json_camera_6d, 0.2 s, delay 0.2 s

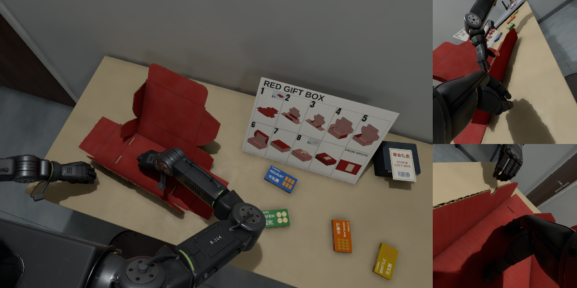R -230 92 1064, -3 37 93, -92 -38 13, 81, tips 13 -11 103, 18 90 104, 2 91 105, -10 90 102, -23 88 86. L -441 129 1015, 9 37 92, -97 22 1, 3, tips 13 -32 104, 18 -47 105, 4 -47 105, -11 -47 102, -23 -49 92. Base. Camera 1027, 0 -39 -92
{"right": {"position": [-0.230, 0.092, 1.064], "rotation": [-0.397, 0.848, -0.350, -0.917, -0.378, 0.125], "gripper": 0.081, "thumb": [0.013, -0.011, 0.103], "index": [0.018, 0.090, 0.104], "middle": [0.002, 0.091, 0.105], "ring": [-0.010, 0.090, 0.102], "little": [-0.023, 0.088, 0.086]}, "left": {"position": [-0.441, 0.129, 1.015], "rotation": [0.205, 0.901, -0.383, -0.975, 0.224, 0.005], "gripper": 0.003, "thumb": [0.013, -0.032, 0.104], "index": [0.018, -0.047, 0.105], "middle": [0.004, -0.047, 0.105], "ring": [-0.011, -0.047, 0.102], "little": [-0.023, -0.049, 0.092]}, "base": [0.000, 0.000, 0.000]}

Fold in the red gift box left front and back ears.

{"right": {"position": [-0.229, 0.096, 1.054], "rotation": [-0.428, 0.832, -0.354, -0.904, -0.398, 0.158], "gripper": 0.073, "thumb": [0.017, -0.002, 0.106], "index": [0.018, 0.090, 0.105], "middle": [0.002, 0.077, 0.107], "ring": [-0.010, 0.090, 0.102], "little": [-0.024, 0.088, 0.085]}, "left": {"position": [-0.440, 0.128, 1.015], "rotation": [0.204, 0.901, -0.383, -0.975, 0.224, 0.005], "gripper": 0.003, "thumb": [0.013, -0.032, 0.104], "index": [0.018, -0.047, 0.105], "middle": [0.004, -0.047, 0.105], "ring": [-0.011, -0.047, 0.102], "little": [-0.023, -0.049, 0.092]}, "base": [0.000, 0.000, 0.000]}
